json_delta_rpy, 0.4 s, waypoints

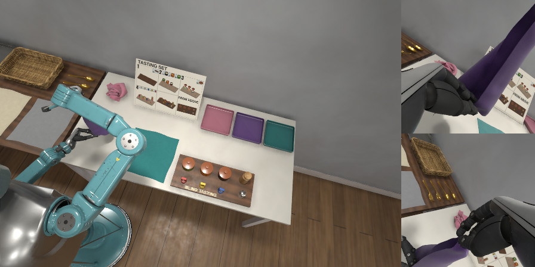R 503 -41 1193, 0 0 -100, 90 43 0, 0, tips 16 44 122, 26 53 125, 4 52 123. L 470 -42 967, 37 -90 -21, -92 -38 0, 0, tips 12 -42 125, 22 -47 125, 4 -48 126. Base. Camera 36 -581 2051, 46 0 -89, 18 -98 10

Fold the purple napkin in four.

{"right": {"position": {"x": 0.0, "y": 0.0, "z": 0.1}, "thumb": {"thumb_x": 2.5, "thumb_y": 20.2, "thumb_z": -9.9}, "index": {"index_x": -5.6, "index_y": -14.2, "index_z": -6.5}, "middle": {"middle_x": 0.5, "middle_y": -4.8, "middle_z": -2.3}}, "left": {"position": {"x": 0.1, "y": 0.0, "z": 0.1}, "thumb": {"thumb_x": 6.9, "thumb_y": -32.4, "thumb_z": -14.2}, "index": {"index_x": -3.3, "index_y": 17.6, "index_z": -8.4}, "middle": {"middle_x": 1.1, "middle_y": 11.6, "middle_z": -6.5}}, "base": {"forward": 0.0, "left": -0.2, "turn_left": 0.0}}
